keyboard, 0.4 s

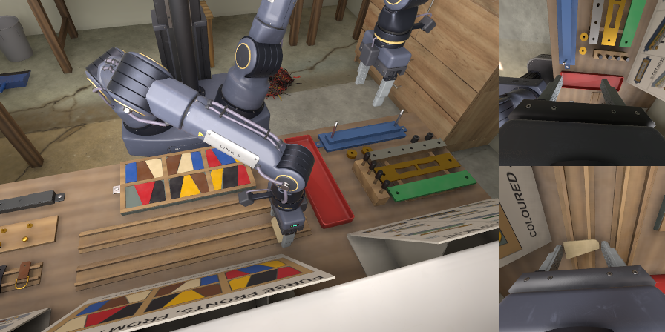R 90 662 358, 0 100 0, -26 0 97, 75. L 293 442 603, 0 100 0, 26 0 -97, 75. Camera 674, 2 77 64, 100 -2 0

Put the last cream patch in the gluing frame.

R> x10
